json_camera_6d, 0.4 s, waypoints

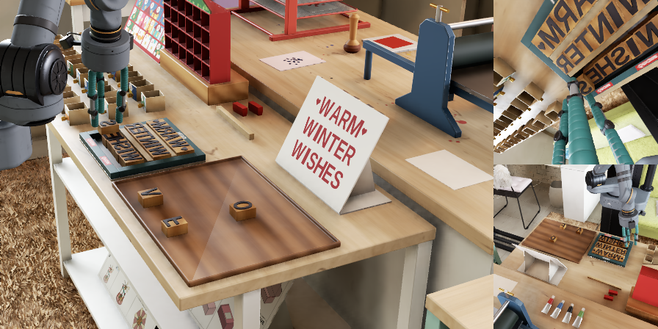R -313 -110 1815, -11 79 61, 42 59 -69, 47. Base. Camera 766, 1 -90 -44
{"arm": {"position": [-0.313, -0.110, 1.815], "rotation": [0.901, -0.177, 0.395, 0.418, 0.591, -0.690], "gripper": 0.047}, "base": [0.000, 0.000, 0.000]}

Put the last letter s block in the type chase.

{"arm": {"position": [-0.313, -0.103, 1.819], "rotation": [0.901, -0.177, 0.395, 0.419, 0.591, -0.690], "gripper": 0.038}, "base": [0.000, 0.000, 0.000]}
